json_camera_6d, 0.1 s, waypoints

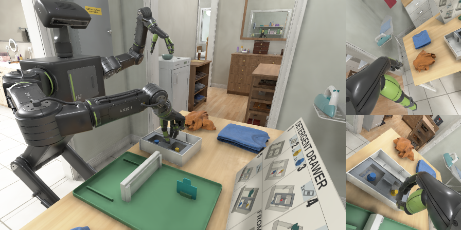R -10 84 756, 2 93 38, 53 -33 78, 21, tips 15 29 124, 24 65 125, 6 65 125, -10 40 62, -21 39 58. L -68 -368 1115, -2 92 39, -95 -14 28, 96, tips 15 12 123, 21 -106 124, 4 -106 125, -13 -107 122, -28 -104 102. Base. Camera 487, 2 -92 -39
{"right": {"position": [-0.010, 0.084, 0.756], "rotation": [-0.845, -0.183, 0.502, 0.534, -0.330, 0.779], "gripper": 0.021, "thumb": [0.015, 0.029, 0.124], "index": [0.024, 0.065, 0.125], "middle": [0.006, 0.065, 0.125], "ring": [-0.010, 0.040, 0.062], "little": [-0.021, 0.039, 0.058]}, "left": {"position": [-0.068, -0.368, 1.115], "rotation": [-0.308, 0.362, -0.880, -0.951, -0.136, 0.277], "gripper": 0.096, "thumb": [0.015, 0.012, 0.123], "index": [0.021, -0.106, 0.124], "middle": [0.004, -0.106, 0.125], "ring": [-0.013, -0.107, 0.122], "little": [-0.028, -0.104, 0.102]}, "base": [0.000, 0.000, 0.000]}

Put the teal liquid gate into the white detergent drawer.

{"right": {"position": [0.013, 0.102, 0.682], "rotation": [-0.836, -0.178, 0.519, 0.548, -0.326, 0.770], "gripper": 0.022, "thumb": [0.015, 0.028, 0.124], "index": [0.024, 0.065, 0.125], "middle": [0.006, 0.066, 0.125], "ring": [-0.010, 0.040, 0.065], "little": [-0.021, 0.039, 0.059]}, "left": {"position": [-0.067, -0.368, 1.116], "rotation": [-0.308, 0.363, -0.880, -0.951, -0.135, 0.277], "gripper": 0.096, "thumb": [0.015, 0.012, 0.123], "index": [0.021, -0.106, 0.124], "middle": [0.004, -0.106, 0.125], "ring": [-0.013, -0.107, 0.122], "little": [-0.028, -0.104, 0.102]}, "base": [0.000, 0.000, 0.000]}
